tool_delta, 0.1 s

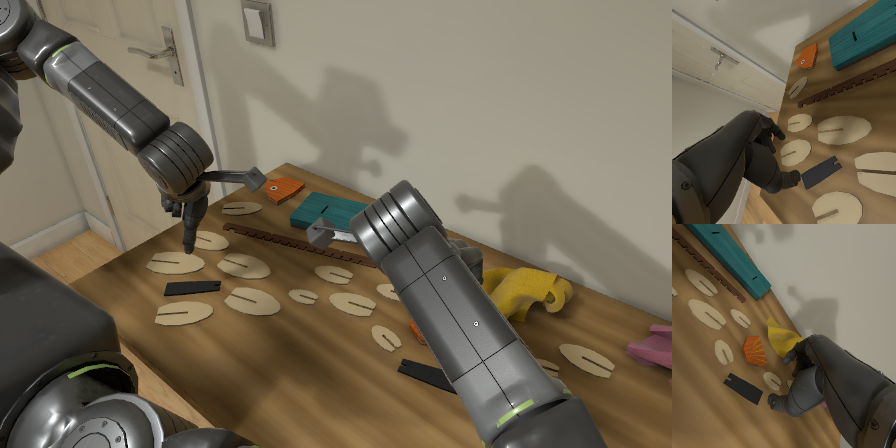R 115 487 478, 18 98 -9, 43 0 90, 33, tips 15 14 124, 15 81 126, 6 43 73, -10 41 65, -21 39 59. L -254 506 686, -24 97 -2, 7 0 -100, 35, tips 15 -13 124, 15 -82 126, 6 -43 73, -10 -41 65, -22 -39 59. Base. Camera 604, -2 59 81, 100 4 0

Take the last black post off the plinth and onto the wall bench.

R471519467500510500524t500481500i500518500m500500500r500499500l500500500 L484464468500507500524t500519500i500482500m501500501r501501501l500500500 B500500500
